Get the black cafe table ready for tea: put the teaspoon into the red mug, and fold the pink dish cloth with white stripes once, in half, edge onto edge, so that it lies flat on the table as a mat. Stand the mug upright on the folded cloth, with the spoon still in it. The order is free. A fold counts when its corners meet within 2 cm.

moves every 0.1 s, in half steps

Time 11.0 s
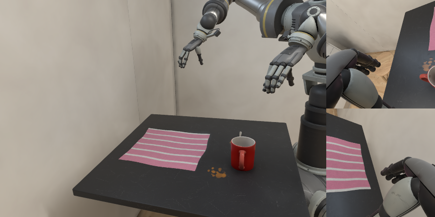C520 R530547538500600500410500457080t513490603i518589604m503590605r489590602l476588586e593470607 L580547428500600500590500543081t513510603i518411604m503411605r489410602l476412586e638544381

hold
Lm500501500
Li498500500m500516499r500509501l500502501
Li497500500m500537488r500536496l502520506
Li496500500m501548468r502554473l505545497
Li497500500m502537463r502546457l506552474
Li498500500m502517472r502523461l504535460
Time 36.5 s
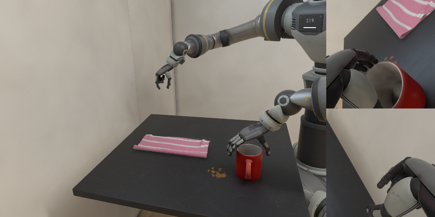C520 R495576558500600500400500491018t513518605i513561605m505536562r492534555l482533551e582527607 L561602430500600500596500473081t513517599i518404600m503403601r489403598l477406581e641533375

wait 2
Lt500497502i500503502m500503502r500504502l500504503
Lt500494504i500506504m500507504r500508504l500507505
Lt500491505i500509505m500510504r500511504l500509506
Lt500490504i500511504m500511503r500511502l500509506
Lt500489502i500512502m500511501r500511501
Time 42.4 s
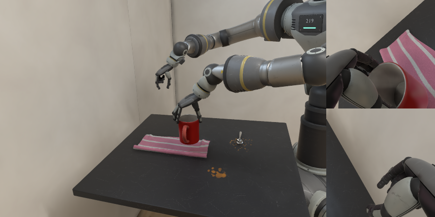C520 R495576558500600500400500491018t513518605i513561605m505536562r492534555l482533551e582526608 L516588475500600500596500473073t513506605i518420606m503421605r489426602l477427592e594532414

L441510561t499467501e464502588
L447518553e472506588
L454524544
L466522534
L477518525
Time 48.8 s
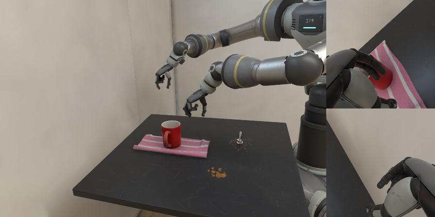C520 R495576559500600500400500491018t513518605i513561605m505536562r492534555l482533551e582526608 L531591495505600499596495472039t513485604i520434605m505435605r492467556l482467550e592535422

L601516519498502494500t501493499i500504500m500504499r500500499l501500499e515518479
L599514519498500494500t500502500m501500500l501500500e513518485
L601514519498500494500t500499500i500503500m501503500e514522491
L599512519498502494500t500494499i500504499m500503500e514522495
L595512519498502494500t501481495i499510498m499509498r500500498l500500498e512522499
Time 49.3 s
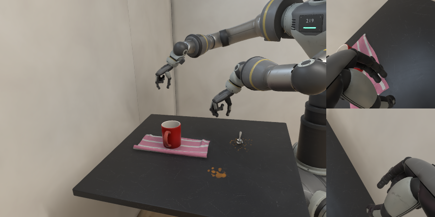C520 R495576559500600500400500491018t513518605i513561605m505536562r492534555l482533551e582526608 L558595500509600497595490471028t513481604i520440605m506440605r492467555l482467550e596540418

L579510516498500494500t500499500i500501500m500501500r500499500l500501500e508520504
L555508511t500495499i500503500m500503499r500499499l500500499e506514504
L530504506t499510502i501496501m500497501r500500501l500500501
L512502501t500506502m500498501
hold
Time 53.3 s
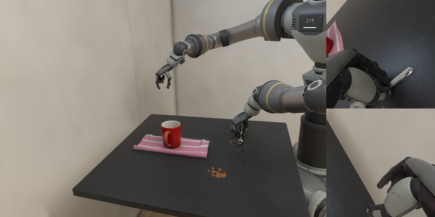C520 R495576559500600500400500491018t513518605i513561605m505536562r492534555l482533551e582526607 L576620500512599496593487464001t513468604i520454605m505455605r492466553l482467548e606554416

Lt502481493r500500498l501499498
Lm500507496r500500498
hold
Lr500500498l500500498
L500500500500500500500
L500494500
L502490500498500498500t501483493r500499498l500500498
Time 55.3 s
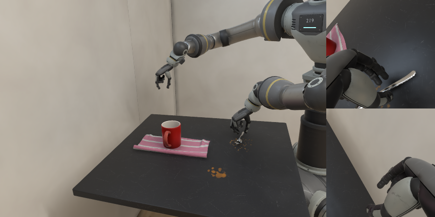C520 R495576559500600500400500491018t513518605i513561605m505536562r492534555l482533551e582526607 L577615499513599495592486462025t512479604i520441606m505442605r491466553l482467548e605551415

L504498496500506500500r500500502
L504498496500506500500r500500502l500500501
L504498496500506500500
L504498498500504500500
L502502500500502500500
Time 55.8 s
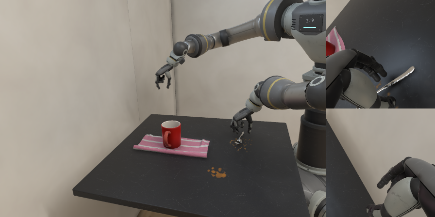C520 R495576559500600500400500491018t513518605i513561605m505536562r492534555l482533551e582526608 L578615498512599494590486458034t513484605i520437606m505437605r491466556l482467550e605550413

L500510500
L500516500
L500518500
L500514500
hold
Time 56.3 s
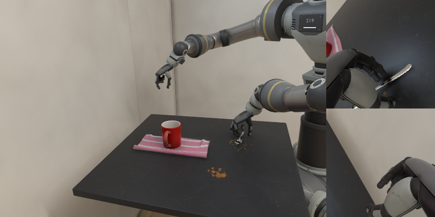C520 R495576559500600500400500491018t513518605i513561605m505536562r492534555l482533551e582526607 L578618498512599494589486457034t513484605i520437606m505437605r491466556l482467550e606552414

hold
hold
L500502500
L500506500
L500506500
L500504500
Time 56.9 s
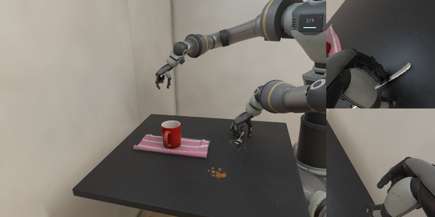C520 R495576559500600500400500491018t513518605i513561605m505536562r492534555l482533551e582526607 L578619498512599494589486457034t513484605i520438606m505437605r491466556l482467550e606552414

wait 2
Lt500496500i500503500m500502501
Lt500493500i500506500m500504501
Lm500505500
Lt500494500i500506500m500506500
Lt500495500i500506500m500506500
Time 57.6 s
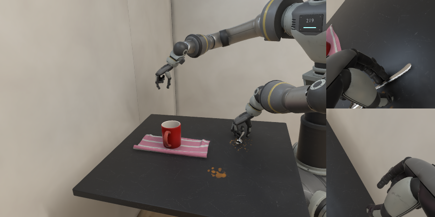C520 R495576559500600500400500491018t513518605i513561605m505536562r492534555l482533551e582526607 L578619498512599494589486457021t513477605i520444606m505443605r491466556l482467550e606553414

Lt500495500i500506500m500505500
Lt500494500i500507500m500506500
Lt500494500i500507500m500506500
Lt500494500i500507500m500506500
Lt500494499i500507499m500506499
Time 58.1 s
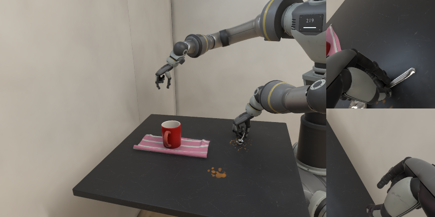C520 R495576559500600500400500491018t513518605i513561605m505536562r492534555l482533551e582526607 L578619498512599494589486458005t513470605i521453606m505451606r491466556l482467550e606553414

L500502500t500498499i499502499m500506499
Lm500505500
Lt500493498i499505499m500501499
Lt501485496i499508498m500503498r500500498l500500498
Lt502479492i498511496m499506495
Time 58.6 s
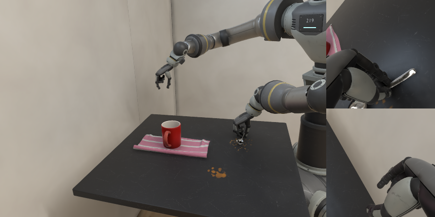C520 R495576559500600500400500491018t513518605i513561605m505536562r492534555l482533551e582526607 L578619498512599494589486457002t513469605i521455606m505454605r491466555l482467549e606553414

L500502500t502479492m499507496r500500497l501500498
L500506500l501499498
L500506500m500507497r500500498
L500506500r500500498l500500498
L500508500
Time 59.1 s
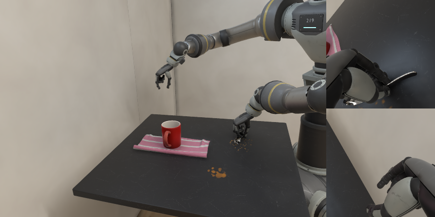C520 R495576559500600500400500491018t513518605i513561605m505536562r492534555l482533551e582526607 L578620498512599494589486457000t512467605i520457605m505455604r491466552l482467547e606553414

Lr500500498l500500498
hold
Lr500500498l500499498
hold
Lt504481492r500499498l500499498
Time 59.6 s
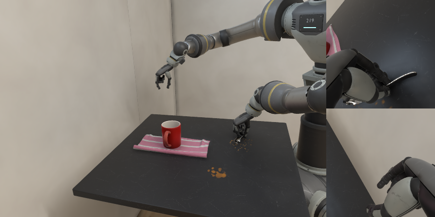C520 R495576559500600500400500491018t513518605i513561605m505536562r492534555l482533551e582526607 L578620498512599494590487457000t512467605i520458605m505456604r492466549l482466544e606553414

hold
L500498500
L498490500
L496476500r500499499
L492454498502498500500
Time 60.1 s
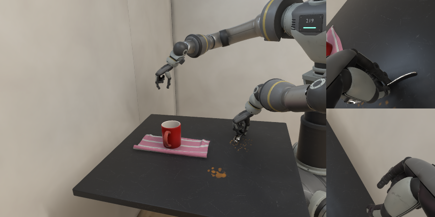C520 R495576559500600500400500491018t513518605i513561605m505536562r492534555l482533551e582526608 L577616498512599494590486458000t512466604i521457605m505455605r492465548l482465543e606552414

L484434499506496500500
L476418499508494502500e483460483
L468410500512492501500e483456481
L458408500518488501500e489460481
L452414500522484501500e497470480
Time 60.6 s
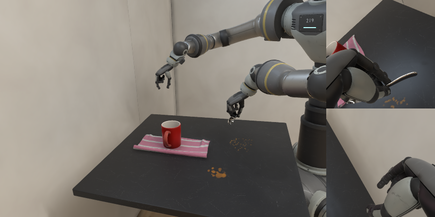C520 R495576559500600500400500491018t513518605i513561605m505536562r492534555l482533551e582526607 L569594498511599507593492464000t512466604i521457605m505455605r492465547l482465543e603543409

L446426499526480503500e503482480
L442440499530478502500
L440454497530478502500
L442464497530478502500
L444468499530478504500
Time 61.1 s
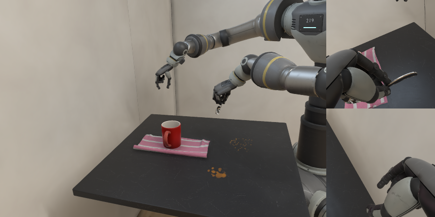C520 R495576559500600500400500491018t513518605i513561605m505536562r492534555l482533551e582526607 L553579498505593535598502482000t512466604i521457605m505455605r492465547l482465543e605541405

L444470499528478505500
L442474499528478503500e506514504
L440478501530478502500e504518508
L436482501530478504500e507524514
L436488501530478504500e505528520
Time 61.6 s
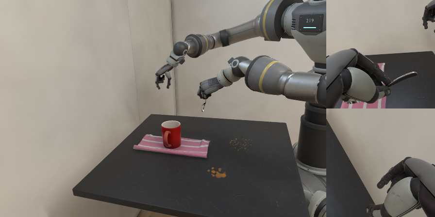C520 R495576558500600500400500491018t513518605i513561605m505536562r492534555l482533551e582526607 L536573499492580559600507504000t512466604i521457605m505455605r492465547l482465543e606547407

L434490501530478504500
L434496499530478502500
L430500500530478502500
L428504502530478504500
L428504504528478505500
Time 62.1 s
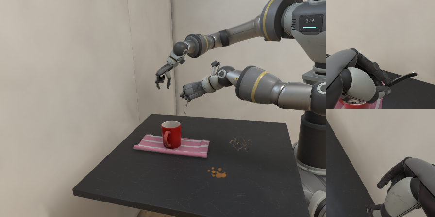C520 R495576559500600500400500491018t513518605i513561605m505536562r492534555l482533551e582526608 L517572500477561576597505525000t512466604i521457605m505455605r492465547l482465543e607555416

L428504502528478505500
L430506502528478505500
L438508503526480503500t505482492m499508496r500499500e491514555
L454504502520486501500e490502539
L470500500512490501500e491500524
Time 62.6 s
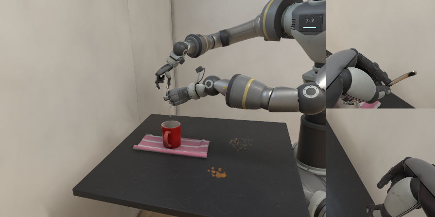C520 R495576559500600500400500491018t513518605i513561605m505536562r492534555l482533551e582526607 L501572500463542583591500541000t513466604i521457605m505455605r492464547l482465543e604559430

L488502501e497502512
hold
hold
L502510500
L504522500e504502498
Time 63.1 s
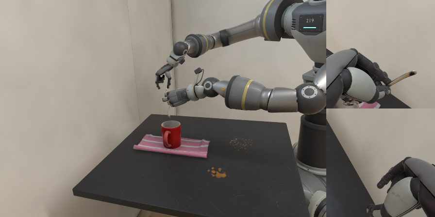C520 R495576559500600500400500491018t513518605i513561605m505536562r492534555l482533551e582526608 L500574501461541582590499543000t513466604i521457605m505455605r492464547l482465543e604560431

L504534496e504502494
L504542492e506506496
L501544488e508510502
L501540488e508510504
L501534490e506506504
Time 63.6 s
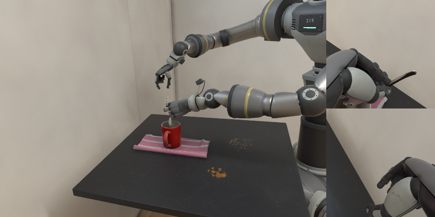C520 R495576559500600500400500491018t513518605i513561605m505536562r492534555l482533551e582526608 L501584498461541582591500543000t513466604i521457605m505455605r492464547l482465543e606561431

L500528492
L500520494
L500518496
L500510498
hold
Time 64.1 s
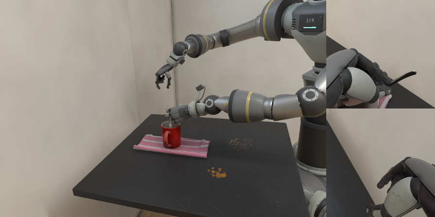C520 R495576559500600500400500491018t513518605i513561605m505536562r492534555l482533551e582526607 L501589497461541582590500543000t513466604i521457605m505455605r492464547l482465543e607562432

hold
Lt502486495i498506498m500505497
Lt501495499i499502499m500502499
Lt500501500i500500499m500499500
Li500499500
Lt500500499i500499500m500499500
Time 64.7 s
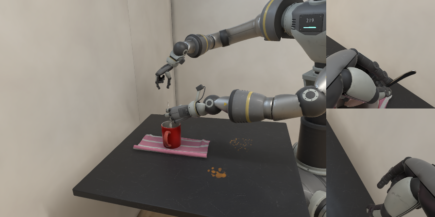C520 R495576559500600500400500491018t513518605i513561605m505536562r492534555l482533551e582526607 L501589497461541582590500543001t512469605i521455605m505454605r492464547l482465543e607562432

Lt501500500i500499500m500499500
Lt501503500i500497500m500497500
Lt500507500i501491500m500493500r500501502l500500501
Lt500509500i500490500m500491500r500502503l500501503
Lt500506500i499493500m500494500r500502506l501502504
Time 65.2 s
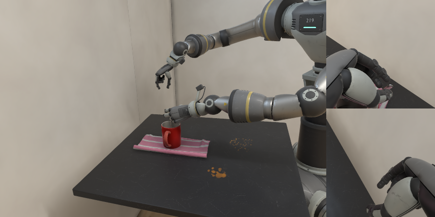C520 R495576559500600500400500491018t513518605i513561605m505536562r492534555l482533551e582526607 L501589497461541582590500543014t513474605i521448605m505448605r492465549l482466544e607562432

Lt500503500l501501504
Li499499500l500500503
Lm501499500r500500502l500500502
Lr500500502
Ll500500501
Ll500500501
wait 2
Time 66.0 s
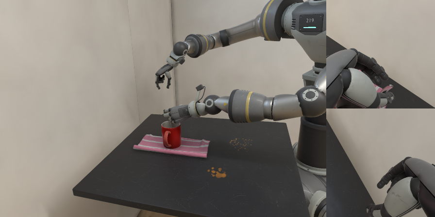C520 R495576559500600500400500491018t513518605i513561605m505536562r492534555l482533551e582526607 L501589497461541582590500543020t513477605i520445605m506444605r492466555l482467549e607562432

L504490492
L509478480
L514464467
L520454459
L522440451
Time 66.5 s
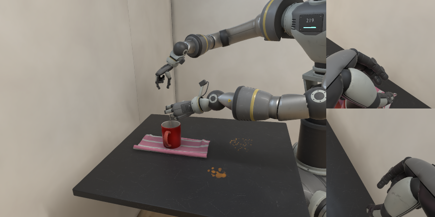C520 R495576559500600500400500491018t513518605i513561605m505536562r492534555l482533551e582526607 L504582491461542582590500543020t513477605i520445605m506444605r492466555l482467549e609561423

L523430449e512472427
L523426449e510464427
L524428451e511464433
L518444461e510470451
L511464475e506478470
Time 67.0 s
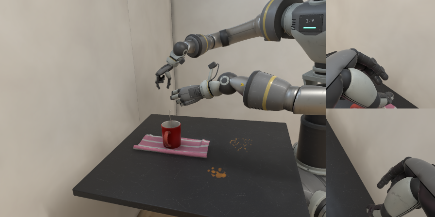C520 R495576558500600500400500491018t513518605i513561605m505536562r492534555l482533551e582526608 L510564478461542582590500543020t513477605i520445605m506444605r492466555l482467549e612553406

L503482490
hold
hold
hold
hold
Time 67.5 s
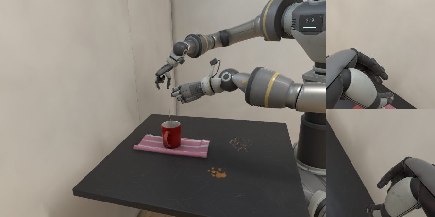C520 R495576558500600500400500491018t513518605i513561605m505536562r492534555l482533551e582526607 L510561477461541582590500543020t513477605i520445605m506444605r492466555l482467549e612552405

hold
hold
hold
hold
hold
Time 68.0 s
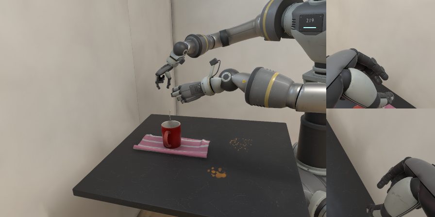C520 R495576559500600500400500491018t513518605i513561605m505536562r492534555l482533551e582526607 L510561477461541582590500543020t513477605i520445605m506444605r492466555l482467549e612552405

done
